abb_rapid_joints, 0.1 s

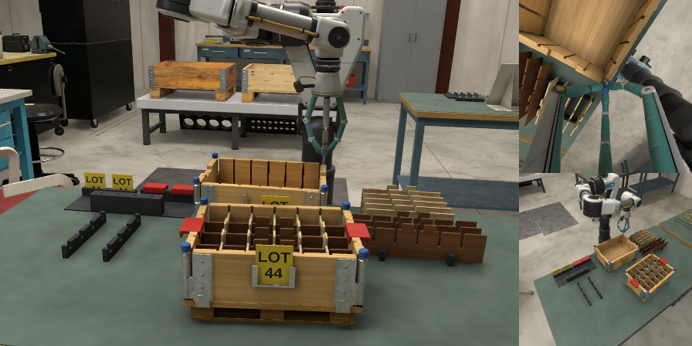R joints 102 23 -103 125 -85 76 100, 278 15 172, -3 2 -100, -100 -1 3, 11, tips 0 -12 199, 10 6 198, -10 6 199. Torso joints 446. Base. Camera 1520 -5 507, -94 -11 -31, -13 99 2
MoveAbsJ [101.8,22.6,-103.2,125.4,-85.0,75.7,100.5], vmax, fine, tool0;
g_MoveTo 11.0;
Set_thumb [0.0,-12.2,198.6];
Set_index [10.2,5.6,198.5];
Set_middle [-10.3,5.7,199.0];
Set_torso [445.8];
Set_base [0.0,0.0,0.0];

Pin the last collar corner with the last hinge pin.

MoveAbsJ [100.7,21.5,-104.6,125.8,-88.1,74.8,102.8], vmax, fine, tool0;
g_MoveTo 0.0;
Set_thumb [0.0,-3.1,195.6];
Set_index [-2.1,-2.0,193.4];
Set_middle [1.7,-1.5,194.0];
